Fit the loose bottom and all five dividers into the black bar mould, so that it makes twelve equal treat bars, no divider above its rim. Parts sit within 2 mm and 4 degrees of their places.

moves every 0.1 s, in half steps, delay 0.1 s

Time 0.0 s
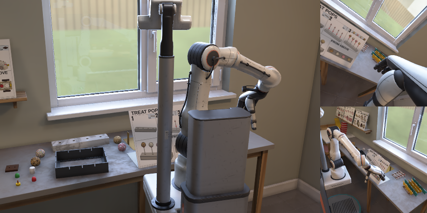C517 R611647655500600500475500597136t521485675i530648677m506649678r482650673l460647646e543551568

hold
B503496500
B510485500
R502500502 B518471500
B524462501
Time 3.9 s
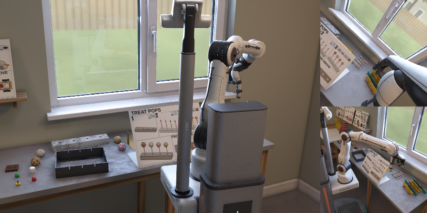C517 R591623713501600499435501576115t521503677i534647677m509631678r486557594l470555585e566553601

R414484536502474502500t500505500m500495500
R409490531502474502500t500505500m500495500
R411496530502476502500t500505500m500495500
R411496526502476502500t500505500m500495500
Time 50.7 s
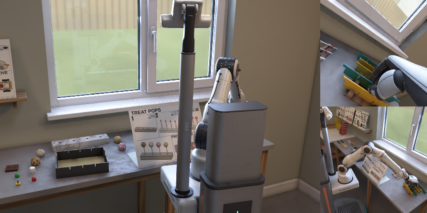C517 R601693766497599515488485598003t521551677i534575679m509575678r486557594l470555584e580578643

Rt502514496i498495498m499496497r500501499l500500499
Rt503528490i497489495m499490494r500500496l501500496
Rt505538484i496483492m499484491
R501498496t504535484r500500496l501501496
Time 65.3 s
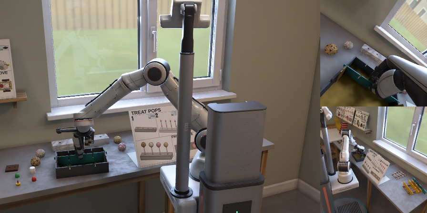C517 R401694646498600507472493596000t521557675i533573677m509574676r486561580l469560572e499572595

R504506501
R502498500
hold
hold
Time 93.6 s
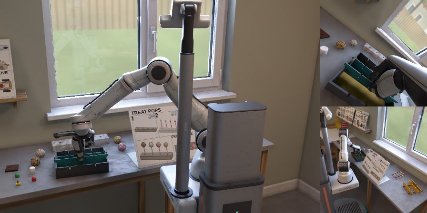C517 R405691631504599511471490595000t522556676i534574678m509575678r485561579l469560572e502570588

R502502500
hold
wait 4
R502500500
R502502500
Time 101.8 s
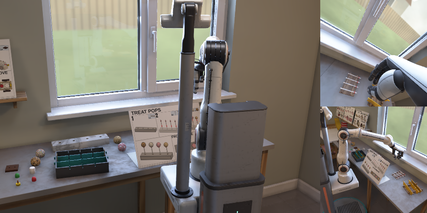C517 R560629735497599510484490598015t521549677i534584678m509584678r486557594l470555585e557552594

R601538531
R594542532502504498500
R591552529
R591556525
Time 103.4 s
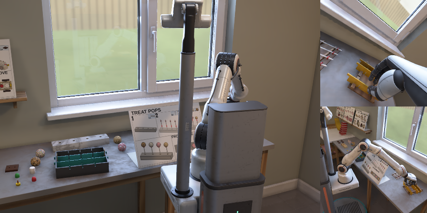C517 R602685756498599510487490599015t521549677i534584678m509584678r486557594l470555585e578571636

hold
hold
R498498498
R498500498
R500504498
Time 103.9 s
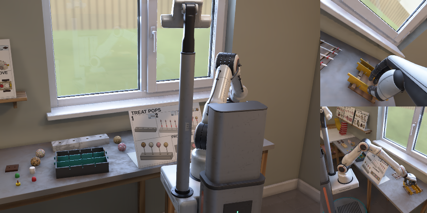C517 R602685756498599510487490599015t521549677i534584678m509584678r486557594l470555585e578571636

R502508498
R502508498
R500508498
R500510498
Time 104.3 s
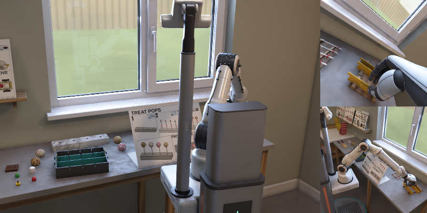C517 R603687756498599510487490599015t521549677i534584678m509584678r486557594l470555585e579572637

R499510496
R498508498
R500508498
R500508498
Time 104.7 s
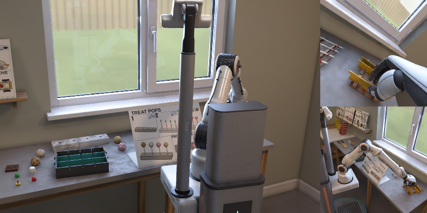C517 R603690756498599510487490599015t521549677i534584678m509584678r486557594l470555585e579573638

R502508498
R500508498
R500508498
R499506496
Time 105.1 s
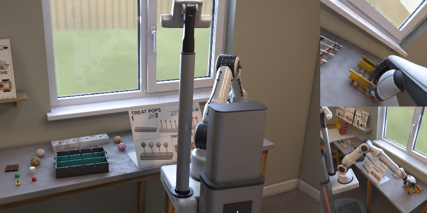C517 R603692756498599510487490599015t521549677i534584678m509584678r486557594l470555585e580573639

R501504496
R500502498
R500500498
hold
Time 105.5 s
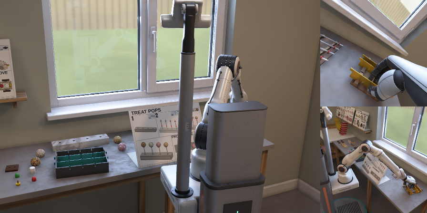C517 R603693756498599510487490599015t521549677i534584678m509584678r486557594l470555585e580574639

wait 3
R498498498
R497498495
hold
hold
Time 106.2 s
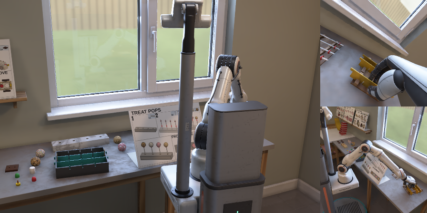C517 R603693756498599510487490599015t521549677i534584678m509584678r486557594l470555585e580574639

hold
Rt500504499i500498500m500497499
Rt500507499i500496500m500494499
Rt500506500i500495500m500495500
Rt500504500i500495500m500496500
Rt500503500i500495500m500496500
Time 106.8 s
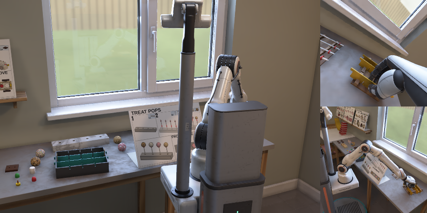C517 R603693756498599510487490599003t521555677i534579678m509578678r486557594l470555585e580574639

Rt500504500i500495500m500495500
Rt500499500i500495500m500499500
Rt501506498i499498499m500499499r500500499l500500499
Rt502513495i498496497m500496497r500500496l500500496
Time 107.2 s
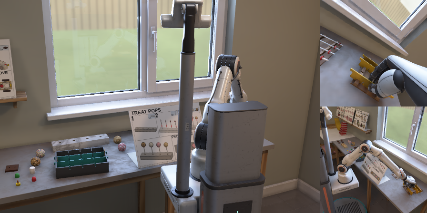C517 R603693756498599510487490599000t521555677i534576678m509577678r486557593l470555584e580574639

Rt502519493i498494497m500493496l501500496
Rt502517494r500500496l501501496
R498496498i498492497r500500496l501501496
R498490498r500500496
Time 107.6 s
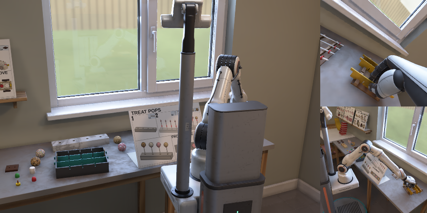C517 R603693756498599510487490599000t522557676i534576678m509576677r486557588l470556579e580574639

R500484498r500501496l500501497
R500474498r500501496l500501497
R500464498
R500440498r499501496l500501497
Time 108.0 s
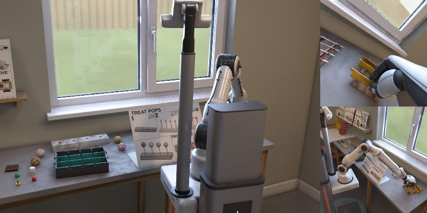C517 R603687756498599510487489599000t521557676i533576678m509576677r486557583l470557575e579572637

R498418500
R494400499500496500500
R486394496498490500500r500502498l500501498
R481396491498486500500
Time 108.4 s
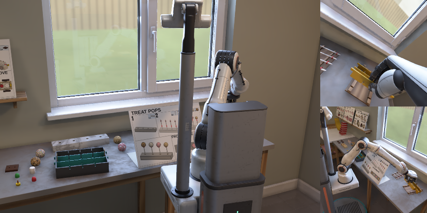C517 R601666756498599510482489598000t521557676i533576678m509576677r486559580l469559573e576566630

R476400486500480500500
R467404479500476500500t501515495r499502499
R457408474498472502500
R444412468498472502500
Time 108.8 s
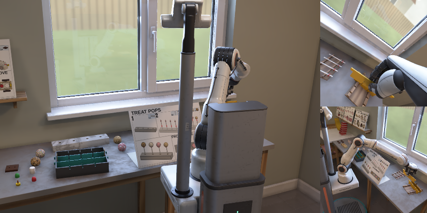C517 R593645751497599510465489593000t521557676i533576678m509576677r485561579l469559572e573562623

R435422462498474502500
R427428463500474502500
R420434464500474502500
R418444464498476502500
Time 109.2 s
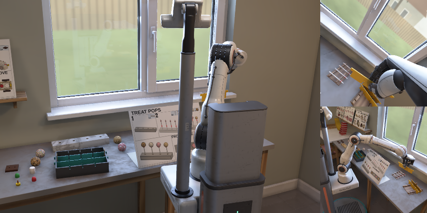C517 R577631744495599510448489585000t521557676i533576678m509576677r485561579l469559572e568557616

R415448459498478502500
R416454455498478502500
R416460451498478502500
R412468451498478502500
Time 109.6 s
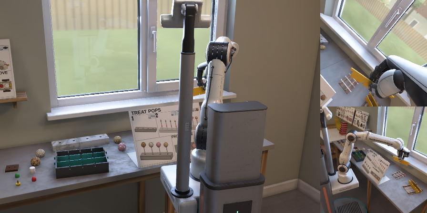C517 R560622735494599509437489577000t521557676i533576678m509576677r485561579l469559572e562554607

R410476453498478502500
R406484452497478504500
R406490448497478504500
R404496448498478502500
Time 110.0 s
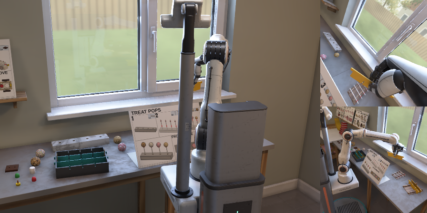C517 R538618723492599507424490564000t521557676i533576678m509576677r485561579l469559572e558552600

R404498450498478502500
R406498450498480502500
R410494451500480502500
R409496446500480502500
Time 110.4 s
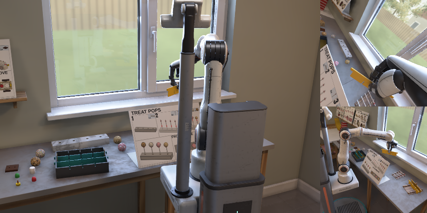C517 R520618714492600506416490554000t521557676i533576678m509576677r485561579l469559572e556552593

R411498445500482502500
R413500445499482504500
R413502445497482504500
R413502445498482502500
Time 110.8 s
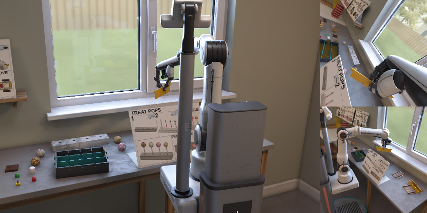C517 R501618702491600504410490542000t521557676i533576678m509576677r485561579l469559572e556551588

R413500443500482502500
R415496445499482504500
R414496449499482504500i499493498m499493497
R412498449500482502500
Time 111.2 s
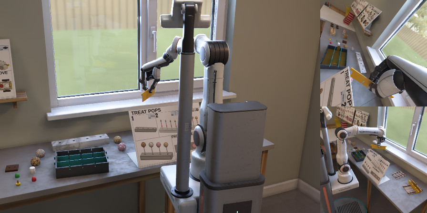C517 R482618691491600503405490529000t521557676i533576678m509576677r485561579l469559572e556551586

R409500446500482502500
R411502445499482504500
R413506443497482504500
R414508441499480504500
